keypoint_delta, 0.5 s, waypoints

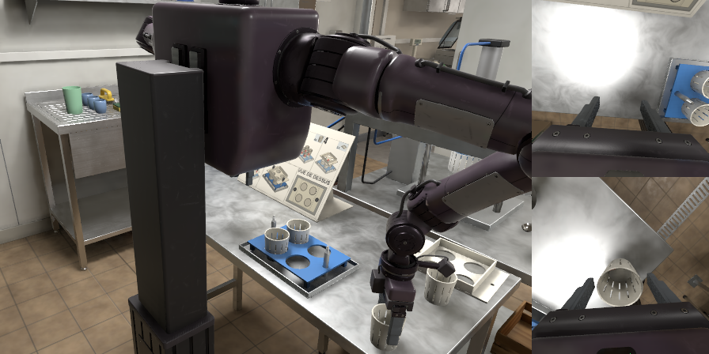R 273 586 656, 0 100 0, -8 0 -100, 90. L -57 490 1153, 0 100 0, 66 0 -75, 70. Base. Camera 1501, 2 39 92, 100 -4 0

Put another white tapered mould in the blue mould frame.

R500504501497501459504501539 L500500500 B500500500
